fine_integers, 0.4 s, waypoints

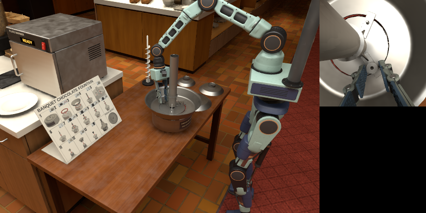R 545 84 141, -18 14 -97, 62 79 0, 31. Base. Camera 151 1313 923, 27 -80 -54, -95 -33 1
54502,8406,14054,-9556,-27579,-1148,3079,0,0,0

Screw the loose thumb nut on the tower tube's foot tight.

54603,8597,13999,-2419,-28974,-315,3080,5,1,0
